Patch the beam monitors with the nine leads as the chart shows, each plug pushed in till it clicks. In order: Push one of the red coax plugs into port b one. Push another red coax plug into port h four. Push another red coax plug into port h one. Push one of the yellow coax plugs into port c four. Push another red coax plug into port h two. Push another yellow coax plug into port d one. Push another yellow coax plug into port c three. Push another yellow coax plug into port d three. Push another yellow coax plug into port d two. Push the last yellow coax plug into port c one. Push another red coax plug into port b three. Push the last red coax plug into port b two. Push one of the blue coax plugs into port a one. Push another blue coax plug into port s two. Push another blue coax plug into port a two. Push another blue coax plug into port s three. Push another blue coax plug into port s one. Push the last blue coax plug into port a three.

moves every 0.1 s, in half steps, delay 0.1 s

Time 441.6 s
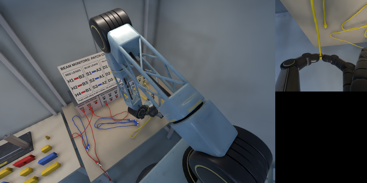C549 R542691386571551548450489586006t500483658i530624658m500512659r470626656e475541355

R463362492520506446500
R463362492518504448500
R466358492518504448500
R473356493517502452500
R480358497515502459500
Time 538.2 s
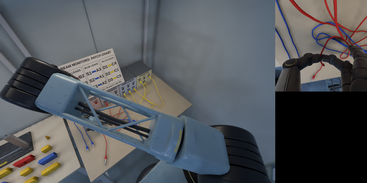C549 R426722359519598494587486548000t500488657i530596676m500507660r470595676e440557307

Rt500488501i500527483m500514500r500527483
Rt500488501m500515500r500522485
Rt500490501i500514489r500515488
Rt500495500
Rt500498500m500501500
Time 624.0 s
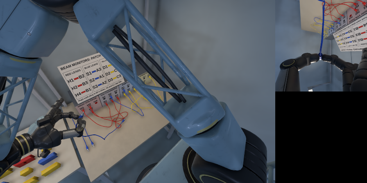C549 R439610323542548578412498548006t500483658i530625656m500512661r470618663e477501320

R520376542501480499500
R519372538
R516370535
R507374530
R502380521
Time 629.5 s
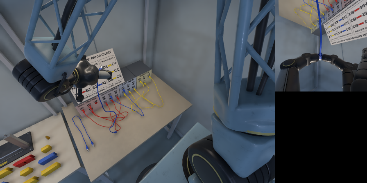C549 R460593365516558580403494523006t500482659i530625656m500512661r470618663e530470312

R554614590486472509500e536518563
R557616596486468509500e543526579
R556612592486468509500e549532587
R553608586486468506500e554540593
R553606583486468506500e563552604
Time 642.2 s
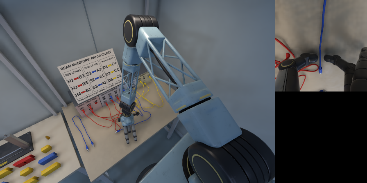C549 R478736365490599489539494408015t500480658i530624657m500518660r470624657e505554381

Rr500501499
Rr500503497
R501500501
Rr500503497
hold
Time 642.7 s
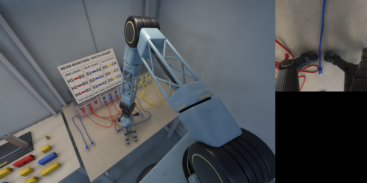C549 R478736365490599489539494408015t500480658i530625657m500518660r470622659e505554381

hold
R501500501
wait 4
R499502499
R499504499
hold
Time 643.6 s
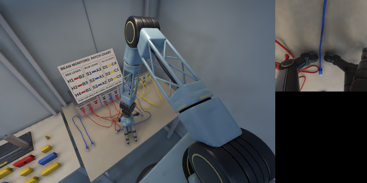C549 R477736365490599489539494408015t500480657i530625657m500518660r470622659e506555381

R501504499t500499501
hold
hold
hold
Rt500502501m500497500r500502498
Rt500504501m500495501
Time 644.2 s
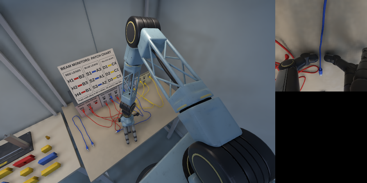C549 R478736365490599490539494408013t500481657i530625657m500517660r470622660e506555382

hold
Rt500504501m500495500r500503497
Rt500503501m500495500
R500502500t500503501m500495500
Rt500503501m500495500
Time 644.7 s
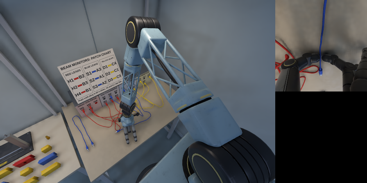C549 R478736365490599490539494408000t500486658i530625657m500510660r470621660e506555381

Rt500504501
Rt500504500
Rt500504500m500496500
R500504497t500502500m500494499
Rt500505497i500497503m500490494r500502498
R500504497t500512492i500493506m500480486r500499501
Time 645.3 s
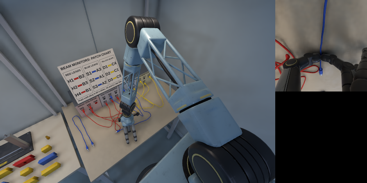C549 R478736365490599490539494408000t500488659i530625657m500508661r470621661e506554381

R501502499t500517488m500474480r500495504
R501502499t500516489i500492506r500493506
Ri500492506r500492506
Rt500516489i500492506r500493505
Ri500492505r500495503
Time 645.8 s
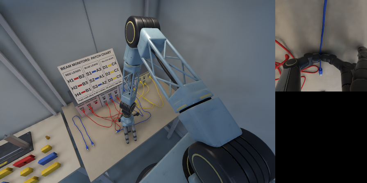C549 R478736365490599489539494408000t500488658i530615665m500507661r470610669e506555381

Ri500492505
Ri500492505r500501499
R499504501i500492505
Ri500492505
hold
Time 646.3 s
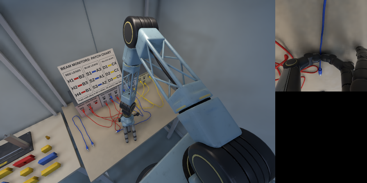C549 R478736364491599488539493408000t500488658i530612667m500507661r470604673e503554380

Ri500492505
hold
R500498500500500500500i500492505
R500486500501500501500
R501470496503498503500i500492505
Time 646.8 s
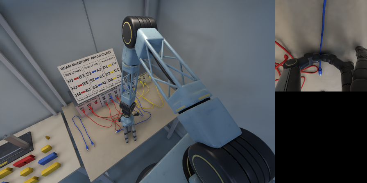C549 R478735364491599488539492408000t500489658i530607670m500507661r470603673e502553379

R515454479497494503500i500492505
R527452459490488501500i500491504
R525484452487486499500t500513491i500493504m500478485r500504497
R522522460487488499500i500495502
R514540477490492499500t500515490i500497501m500476483r500505497
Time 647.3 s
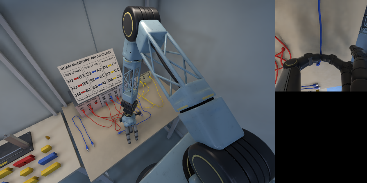C549 R482729356491598482546488412000t500488658i530597675m500507661r470602674e502548377

R508534494t500512492i500497501m500480487r500505497
R500518497t500509495i500495502m500485491r500504498
Rt500508495i500498501m500486492r500502499
R500502500r500501499
Ri500501499m500486491
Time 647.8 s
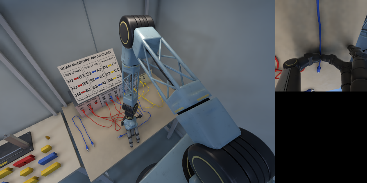C549 R484734355492597479548485413000t500488659i530592677m500507661r470606672e500552378

Ri500502499
Rr500498501
Rr500497502
hold
Rt500504496i500508496m500493494r500504498
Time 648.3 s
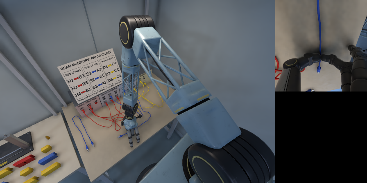C549 R484735355492597479548485413000t500488659i530594676m500507661r470604673e500552378

Rt500494498i500517491m500506497r500514490
Rt500488500i500525484m500514499r500514490
Rt500487501i500517489m500515500
Rt500491501i500513490r500509492
Ri500507494m500505500r500507494
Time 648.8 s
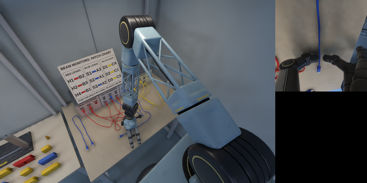C549 R484735355492597479548485413021t500477658i530618662m500521660r470619662e500552378

Ri500506496
Rr500503497
Ri500502499
hold
Rr500504496
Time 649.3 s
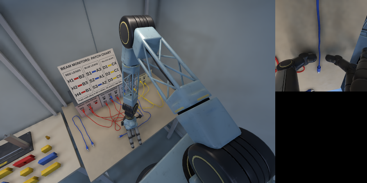C549 R484735355492597479548485413024t500475658i530625657m500523660r470621660e500552378

Rr500505496
hold
hold
Rr500501499
hold
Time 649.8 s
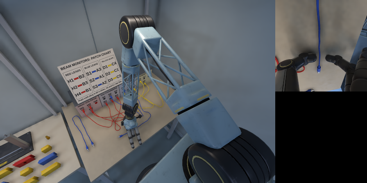C549 R484735355492597479548485413024t500475658i530625657m500523660r470625656e500552378

hold
R500496500
R499480499
R496460499500500503500
R486430489500498508500
R476410482499494516500
R467410476496492521500
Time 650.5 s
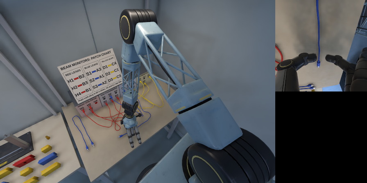C549 R481722353487597479550488414024t500475658i530625657m500523660r470625656e507541377

R465428476494490523500
R469450480496492518500
R479468485496496513500
R489484492
hold
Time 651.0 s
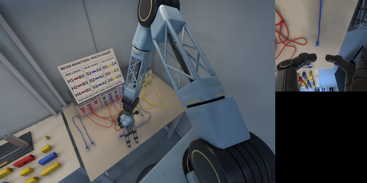C549 R474710348476594475556492417024t500475658i530625657m500523660r470625656e521534379

hold
hold
hold
hold
hold
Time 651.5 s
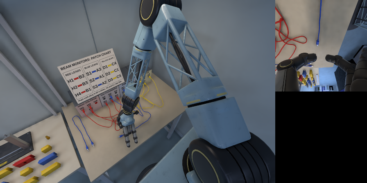C549 R474710348476594475556492417024t500475658i530625657m500523660r470625656e521534379

hold
hold
R499500499
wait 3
R497516500496502504500
R492536500490506510500
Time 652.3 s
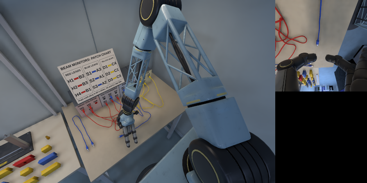C549 R474710348476594475556492417024t500475658i530625657m500523660r470625656e522536380

R490556499483510517500
R490562499479514524500e606622563
R490568499476518527500e604632555
R489572500478516526500e591632542
R492574500482514521500e575628529
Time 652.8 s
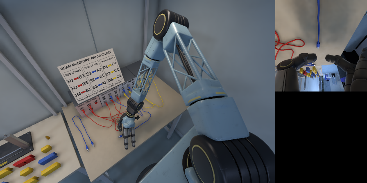C549 R470724347458583464548487413024t500475658i530625657m500523660r470625656e541563393

R494560500490508516500e555598518
R499542499
R499522499
R500510500
hold
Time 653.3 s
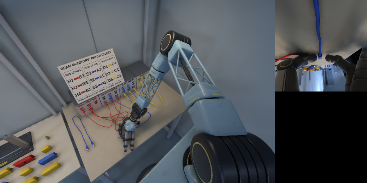C549 R469735347449577461546486412024t500476657i530625657m500523660r470625656e548577396

hold
hold
Rt500502501m500497500
Rt500503501m500495500
R501504499t500503501
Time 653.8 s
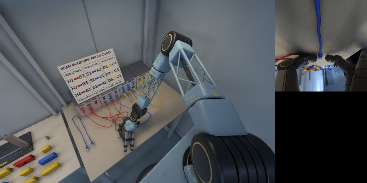C549 R469735347449577461546486412020t500478657i530625657m500521660r470625656e548577396

Rt500503501m500495500
Rm500495500
Rt500502501m500495500
Rt500503501m500495500
Rt500503501m500495500
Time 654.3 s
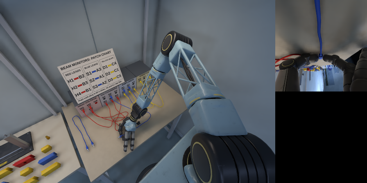C549 R469735347449577461546486412008t500482657i530625657m500513660r470625656e548577396

R500504497499500499500t500503501m500499500
Rt500501499m500495497r500498501
Rt500507495i500496503m500486491r500495504
Rt500512492i500493506m500477484r500493506
Rt500514492i500492506m500476484r500492506
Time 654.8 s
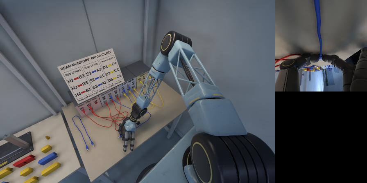C549 R469735347449577461546486412007t500483657i530621660m500513660r470621660e548577396

Rt500515492i500492506m500475483r500492506
Ri500492506r500492506
Ri500492506r500492505
Ri500492505m500475483r500492505
Ri500507494r500509494
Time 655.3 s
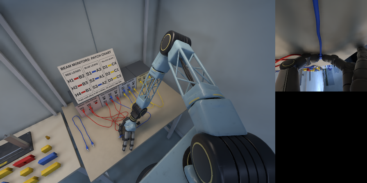C549 R469735347450577460546485412006t500483657i530614665m500512660r470608669e546576395

Ri500513489r500514490
Rt500515491i500513489r500514489
Ri500510491r500509492
Ri500502498
Ri500499501
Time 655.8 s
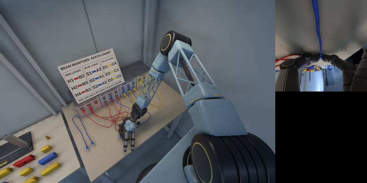C549 R469735347449577461546485412006t500483657i530628653m500512660r470625656e547577396

Ri500497503
hold
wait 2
R500482503
R500458508499502499500
R500420520496514499500
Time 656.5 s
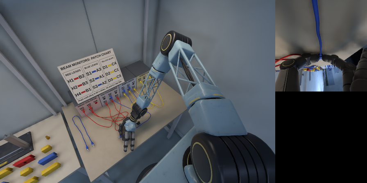C549 R469732348449577461545485412006t500483657i530626656m500512660r470626656e547573395

R503394534491528497500
R506382559483546494500e541386479
R506390582475558494500e534390474
R502418606472568497500
R501446619476570502500
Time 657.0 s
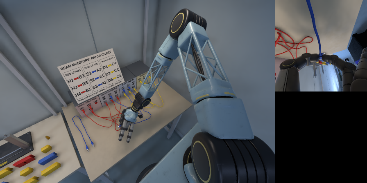C549 R470707362440575471512472405006t500483658i530626656m500512660r470626656e557548390

R502474598487556501500
R502490566497538500500
R500498542501528501500
R502498538503524500500
R503500540503524500500e472482497
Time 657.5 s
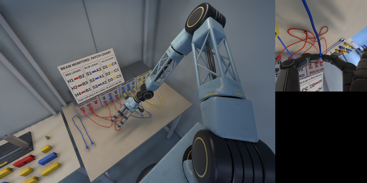C549 R470702381432573491474464410006t500483658i530626656m500512660r470626656e574551390

R499500541504524499500e428460496
R495500542507526499500e405456493
R497500551510530496500e390454489
R497502559513532493500
R493504564514534491500
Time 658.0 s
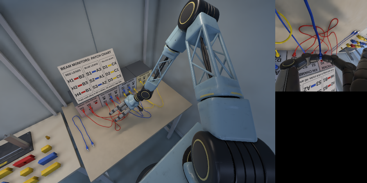C549 R470702393434574509454469417006t500483658i530626656m500512660r470626656e553542388

R492506565516534490500
R488512575517536489500
R478520585517538486500
R469528588514538486500e363514471
R462534581511530489500e391530479
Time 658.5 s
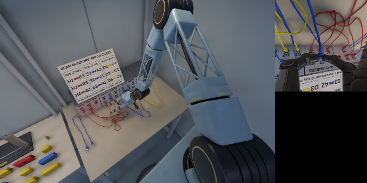C549 R466707415449577539426485434006t500482658i530626656m500512660r470626656e524540383

R462536569507520493500
R469528554
R475516537501504499500
R487506516
hold
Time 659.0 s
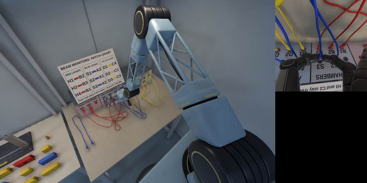C549 R460713427455577545420488441006t500482658i530626656m500512660r470626656e514547382

hold
hold
hold
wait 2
R499500501
R497500506
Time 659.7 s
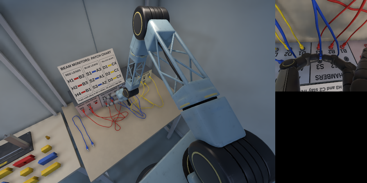C549 R459713427456577545420489441006t500482658i530626656m500512660r470626656e513546382

R494500509
R494500509
R494500509
R494500509
R494500509
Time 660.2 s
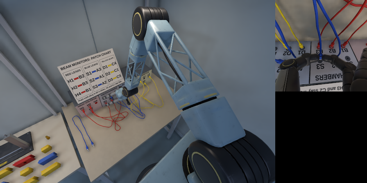C549 R458713429456577545420489441006t500482658i530626656m500512660r470626656e513547382

R494500509
R494498509
R494498509
R494498509
R494500509
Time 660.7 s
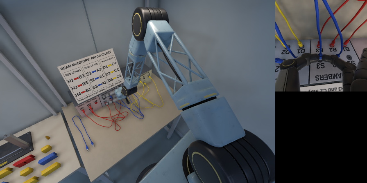C549 R456712432456577545420489441006t500482658i530626656m500512660r470626656e513547382

R494500509
R496498507
R496494507
R494492506
R493492507
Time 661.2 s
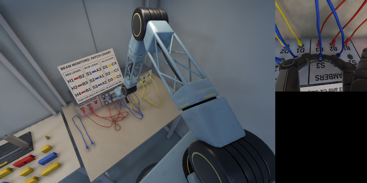C549 R456712432456578545420489441006t500482658i530626656m500512660r470626656e513547382

R492494509
R490496513
R489498514
R487500516
R487500516
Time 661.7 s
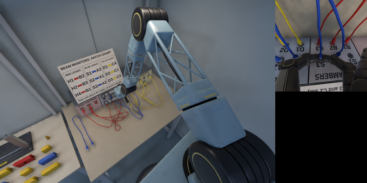C549 R455712433456578545420489440006t500482658i530626656m500512660r470627655e513548382

R485498516501502501500r500499501
R483498517r500498502
R499502501500500500500r500497503
R500498500500502500500
Rr500496503
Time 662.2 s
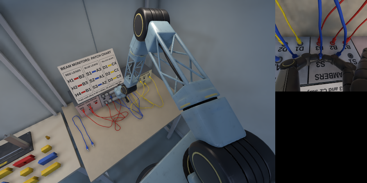C549 R455712434454577544422488439006t500482658i530626656m500512660r470626655e514548383

R497498500
Rr500500499
hold
Rt500514491m500478485r500498503
R497498500500504500500t500507496m500489494r500499502
